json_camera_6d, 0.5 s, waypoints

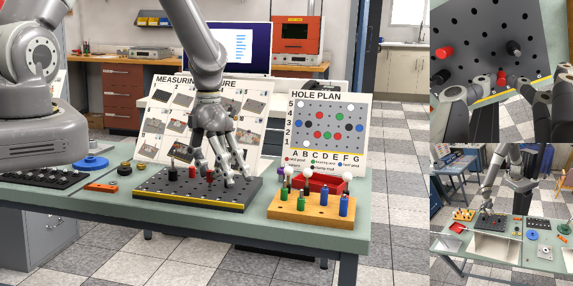R -13 70 1211, 2 97 24, 73 15 -67, 12, tips 0 -19 175, 30 103 173, 0 16 177, -30 98 175. Base. Camera 440, 1 -97 -26
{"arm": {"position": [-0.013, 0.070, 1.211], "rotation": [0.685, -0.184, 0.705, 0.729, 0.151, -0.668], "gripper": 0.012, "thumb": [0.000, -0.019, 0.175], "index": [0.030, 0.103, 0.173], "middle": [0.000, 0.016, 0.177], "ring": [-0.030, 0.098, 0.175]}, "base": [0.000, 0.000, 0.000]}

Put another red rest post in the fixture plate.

{"arm": {"position": [-0.013, 0.079, 1.214], "rotation": [0.685, -0.196, 0.702, 0.729, 0.166, -0.664], "gripper": 0.001, "thumb": [0.000, -0.004, 0.169], "index": [0.030, 0.108, 0.170], "middle": [0.000, -0.006, 0.167], "ring": [-0.030, 0.098, 0.175]}, "base": [0.000, 0.000, 0.000]}
